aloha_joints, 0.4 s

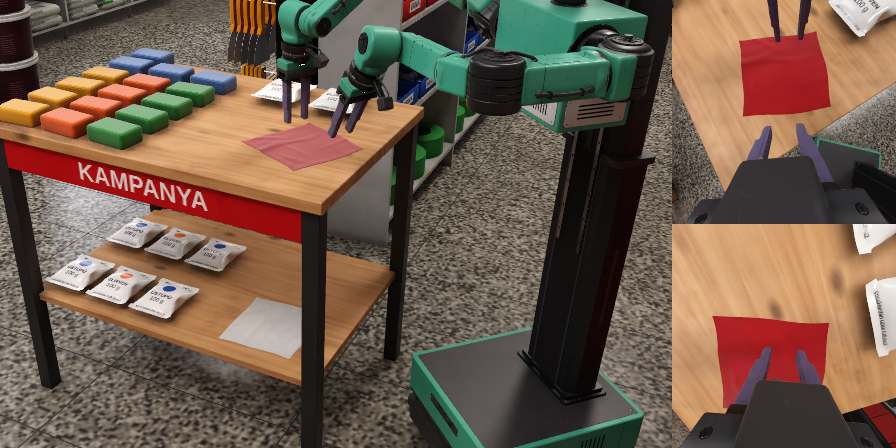R joints -42 131 19 97 118 -60 93, 475 -377 862, 0 -3 -100, -95 -31 1, 36. L joints 91 8 -93 99 81 -61 21, 438 -180 900, 13 -43 -89, -95 -31 1, 35. Torso joints 690. Camera 986 1228 1502, -31 -82 -48, -94 35 2
[1.580, 0.142, -1.630, 1.720, 1.411, -1.063, 0.367, 0.44, -0.730, 2.288, 0.329, 1.685, 2.066, -1.048, 1.625, 0.45, 0.690]

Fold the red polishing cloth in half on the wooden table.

[1.466, -0.110, -1.702, 1.408, 1.336, -0.973, 0.329, 0.44, -0.873, 2.311, 0.385, 1.540, 2.073, -1.023, 1.557, 0.45, 0.691]
